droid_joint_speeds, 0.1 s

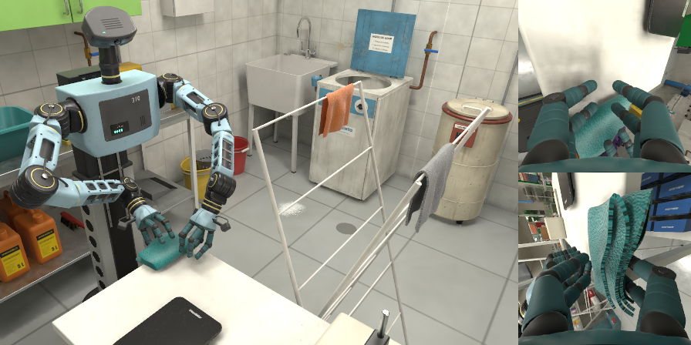R joints 72 44 -123 129 -10 -87 -64, 447 -148 890, 87 -4 -50, -50 3 -87, 41, tips 18 -29 131, 19 28 131, -19 28 131, -19 -29 132. L joints 81 -1 -109 48 -46 44 -63, 551 -133 899, 0 -65 -76, 0 -76 65, 20, tips 19 18 131, 19 -18 131, -19 -18 131, -19 18 131. Torso joints 732. Camera 1311 -775 1701, -54 69 -48, 78 62 2

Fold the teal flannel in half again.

[0.00, 0.00, 0.00, 0.00, 0.00, 0.00, 0.00, 0.64, 0.000, 0.000, 0.000, 0.000, 0.000, 0.000, 0.000, 0.000, 0.000, 0.000, 0.000, 0.000, -0.05, -0.03, 0.01, -0.08, 0.00, 0.01, -0.05, 0.82, 0.000, 0.000, 0.000, 0.000, 0.000, 0.000, 0.000, 0.000, 0.000, 0.000, 0.000, 0.000, 0.000]
